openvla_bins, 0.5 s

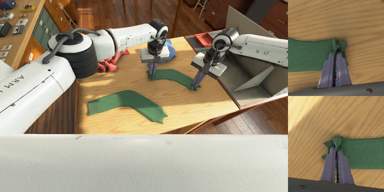R 279 -63 604, 0 50 87, -70 -62 36, 4. L 46 -133 644, -2 44 90, -99 15 -9, 4. Base. Head 0 60. Camera 505, 0 -50 -86

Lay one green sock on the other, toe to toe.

127 117 109 128 128 128 2 127 117 109 128 128 128 3 128 128 128 128 128
